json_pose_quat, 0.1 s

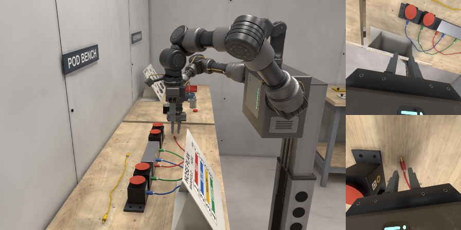R 482 -348 52, 5 1 -100, -98 -17 -5, 25. L 507 295 375, 0 0 -100, -2 -100 0, 28. Base. Camera 518 1307 733, -1 -94 -33, -100 1 0
{"right": {"position": [0.482, -0.348, 0.052], "rotation": [0.020, -0.765, 0.643, -0.018], "gripper": 0.025}, "left": {"position": [0.507, 0.295, 0.375], "rotation": [0.000, -1.000, 0.010, 0.001], "gripper": 0.028}, "base": [0.000, 0.000, 0.000]}

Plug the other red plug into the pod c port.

{"right": {"position": [0.483, -0.350, 0.046], "rotation": [0.020, -0.762, 0.647, -0.018]}}
